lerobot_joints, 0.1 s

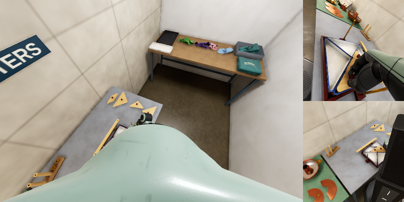R joints -6 -11 104 36 -102 -101, 320 138 903, 0 0 -100, -38 93 0, 7, tips 21 41 148, 31 67 149, 8 68 149, -13 51 67. Torso joints 842. Base. Camera 99 -1 1808, 54 -1 -84, -1 -100 0
{"j1.pos": -6.0, "j2.pos": -10.6, "j3.pos": 104.2, "j4.pos": 36.2, "j5.pos": -102.4, "j6.pos": -101.1, "grip.pos": 6, "thumb_x.pos": 20.7, "thumb_y.pos": 41.4, "thumb_z.pos": 148.1, "index_x.pos": 31.3, "index_y.pos": 67.4, "index_z.pos": 149.5, "middle_x.pos": 8.3, "middle_y.pos": 67.8, "middle_z.pos": 149.3, "ring_x.pos": -13.4, "ring_y.pos": 51.4, "ring_z.pos": 66.9, "t1.pos": 841.5, "forward.pos": 0.0, "left.pos": 0.0, "turn_left.pos": 0.0}

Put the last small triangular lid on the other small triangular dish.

{"j1.pos": -5.9, "j2.pos": -9.5, "j3.pos": 102.7, "j4.pos": 36.2, "j5.pos": -103.7, "j6.pos": -102.8, "grip.pos": 0, "thumb_x.pos": 22.8, "thumb_y.pos": 57.3, "thumb_z.pos": 143.0, "index_x.pos": 29.4, "index_y.pos": 59.3, "index_z.pos": 146.5, "middle_x.pos": 7.8, "middle_y.pos": 60.4, "middle_z.pos": 146.1, "ring_x.pos": -13.4, "ring_y.pos": 51.4, "ring_z.pos": 66.8, "t1.pos": 841.5, "forward.pos": 0.2, "left.pos": 0.0, "turn_left.pos": 0.0}
